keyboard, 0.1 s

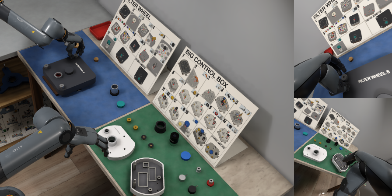R -116 1084 811, 0 100 0, 94 0 35, 96, tips 17 -13 122, 29 106 123, 6 107 125, -18 107 121. L -239 1252 1496, 0 100 -1, -65 -1 -76, 29, tips 17 -24 124, 26 -69 125, 6 -69 124, -13 -40 66. Base. Camera 2180, 6 71 70, 100 -8 0

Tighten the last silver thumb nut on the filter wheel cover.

L> q8
